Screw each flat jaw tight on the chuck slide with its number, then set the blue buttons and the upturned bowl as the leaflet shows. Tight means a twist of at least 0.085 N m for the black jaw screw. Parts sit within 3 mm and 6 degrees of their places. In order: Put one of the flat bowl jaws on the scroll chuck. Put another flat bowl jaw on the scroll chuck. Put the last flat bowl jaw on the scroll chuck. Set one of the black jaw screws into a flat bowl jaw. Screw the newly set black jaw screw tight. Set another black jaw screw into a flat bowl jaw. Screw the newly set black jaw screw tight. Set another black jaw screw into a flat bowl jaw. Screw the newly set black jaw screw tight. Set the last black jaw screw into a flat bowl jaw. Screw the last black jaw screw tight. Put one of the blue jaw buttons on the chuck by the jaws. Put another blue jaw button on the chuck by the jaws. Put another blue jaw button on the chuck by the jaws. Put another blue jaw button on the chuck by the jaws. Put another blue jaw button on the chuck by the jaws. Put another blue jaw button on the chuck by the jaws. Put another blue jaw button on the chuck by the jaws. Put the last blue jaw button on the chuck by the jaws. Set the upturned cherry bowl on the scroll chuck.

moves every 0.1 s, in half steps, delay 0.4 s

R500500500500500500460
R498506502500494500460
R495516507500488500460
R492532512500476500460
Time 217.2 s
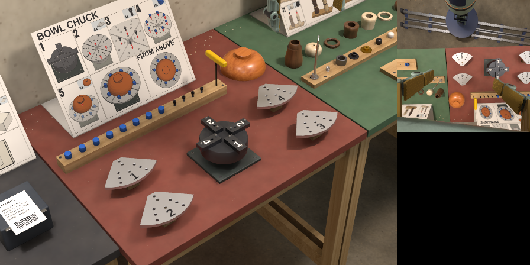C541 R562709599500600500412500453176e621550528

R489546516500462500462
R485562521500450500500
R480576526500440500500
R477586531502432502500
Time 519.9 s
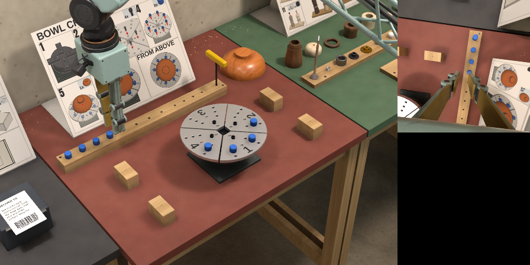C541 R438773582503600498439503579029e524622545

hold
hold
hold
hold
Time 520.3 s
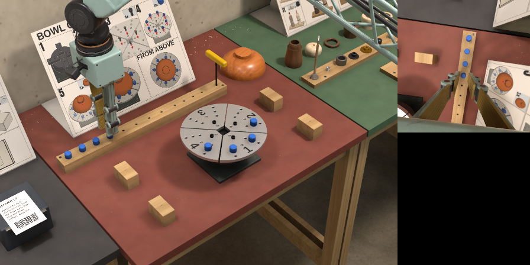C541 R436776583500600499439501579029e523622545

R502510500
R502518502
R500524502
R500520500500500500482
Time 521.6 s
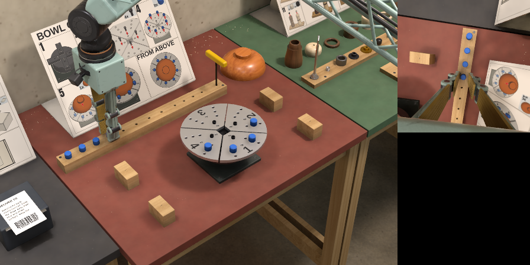C541 R436780583500600499439500579025e522625546

R506464501
R531448501
R563442499
R595442497
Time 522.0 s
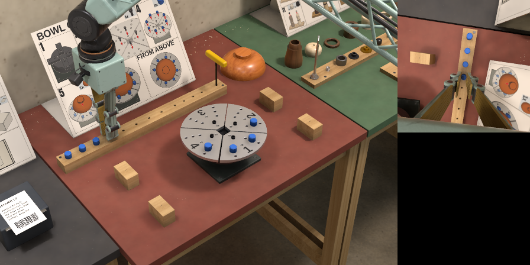C541 R436780583500600499439500579017e522624545

R615450498
R622462501
R620468503
R620476501
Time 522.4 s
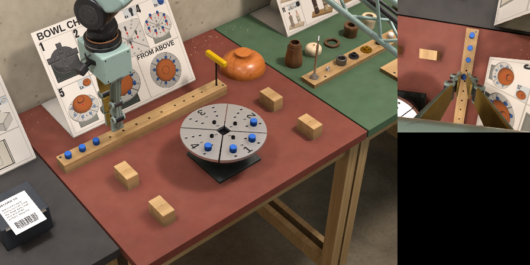C541 R445769583498600500439499579017e532609544

R624480502
R625482504
R627484504
R625490504
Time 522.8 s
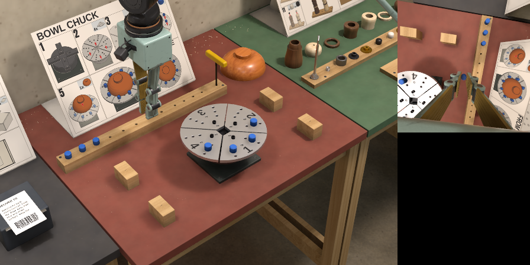C541 R470761584497600500439498579017e548592544

R623496505
R614502504
R598508503
R569516502
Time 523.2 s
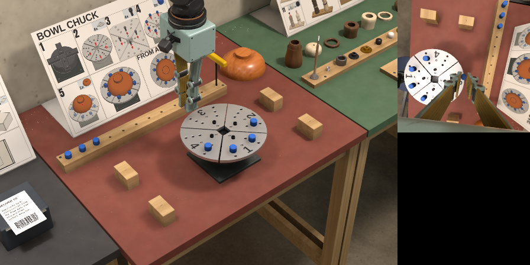C541 R496758584497600500439498579017e563581545

R541522501
R516516499
hold
R498500500
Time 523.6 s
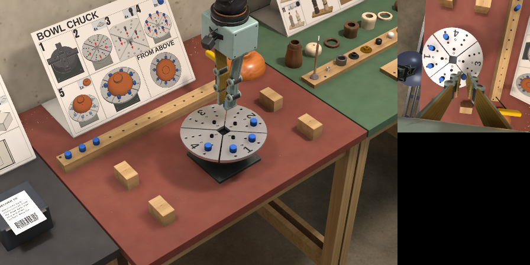C541 R519759585498600500439499579017e572575548

hold
hold
hold
hold
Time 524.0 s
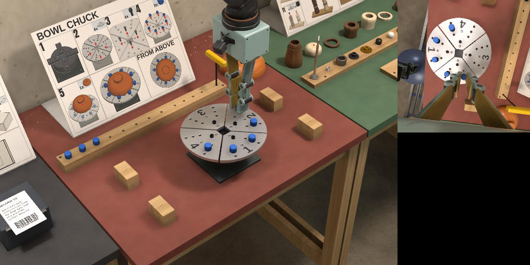C541 R522761585500600499438500579017e571576548

hold
R499502504
R497506507
R497510505
R498510502
